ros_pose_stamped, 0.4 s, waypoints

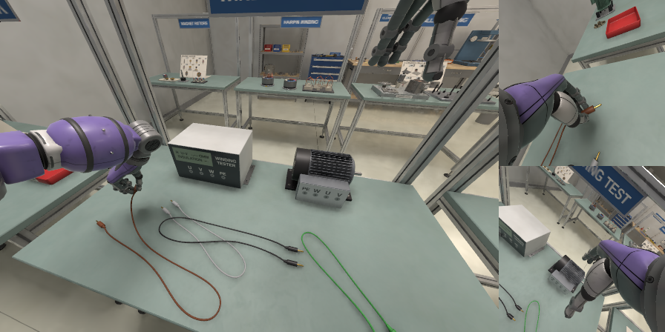R 442 -199 487, 0 0 -100, 100 0 0, 96, tips 15 -12 123, 21 106 124, 4 106 125, -13 107 122. L 529 418 102, 5 2 -100, 37 -93 0, 6, tips 15 -36 124, 23 -58 126, 6 -57 125, -10 -43 56. Base. Camera 153 4 521, 78 4 -63, 5 -100 0
right_pose: {position: {x: 0.4422, y: -0.1986, z: 0.4867}, orientation: {x: 0.707, y: 0.707, z: 0.001, w: 0.001}}
right_gripper: {position: 0.0960}
right_thumb: {thumb_x: 0.0149, thumb_y: -0.0120, thumb_z: 0.1231}
right_index: {index_x: 0.0211, index_y: 0.1056, index_z: 0.1242}
right_middle: {middle_x: 0.0039, middle_y: 0.1063, middle_z: 0.1253}
right_ring: {ring_x: -0.0125, ring_y: 0.1067, ring_z: 0.1216}
left_pose: {position: {x: 0.5294, y: 0.4182, z: 0.1024}, orientation: {x: -0.982, y: -0.189, z: -0.026, w: 0.004}}
left_gripper: {position: 0.0064}
left_thumb: {thumb_x: 0.0148, thumb_y: -0.0359, thumb_z: 0.1244}
left_index: {index_x: 0.0235, index_y: -0.0579, index_z: 0.1256}
left_middle: {middle_x: 0.0063, middle_y: -0.0567, middle_z: 0.1250}
left_ring: {ring_x: -0.0100, ring_y: -0.0428, ring_z: 0.0556}
base: {forward: 0.0000, left: 0.0000, turn_left: 0.000}

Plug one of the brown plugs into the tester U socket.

right_pose: {position: {x: 0.4420, y: -0.1985, z: 0.4869}, orientation: {x: 0.707, y: 0.707, z: 0.001, w: 0.001}}
left_pose: {position: {x: 0.5818, y: 0.3092, z: 0.0893}, orientation: {x: -0.998, y: 0.060, z: -0.023, w: -0.004}}
left_gripper: {position: 0.0000}
left_thumb: {thumb_x: 0.0159, thumb_y: -0.0499, thumb_z: 0.1197}
left_index: {index_x: 0.0221, index_y: -0.0501, index_z: 0.1229}
left_middle: {middle_x: 0.0056, middle_y: -0.0510, middle_z: 0.1221}
left_ring: {ring_x: -0.0099, ring_y: -0.0420, ring_z: 0.0561}
base: {forward: -0.0001, left: 0.0001, turn_left: 0.000}
